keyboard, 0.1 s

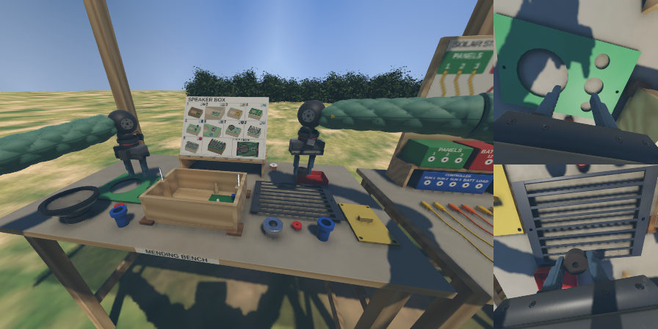R 211 287 555, 0 100 0, -100 0 1, 40. L -448 323 602, 0 100 0, 99 0 -15, 56. Camera 397, 0 42 91, 100 0 0

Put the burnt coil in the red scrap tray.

R> d10 f5 w11 e4 x22
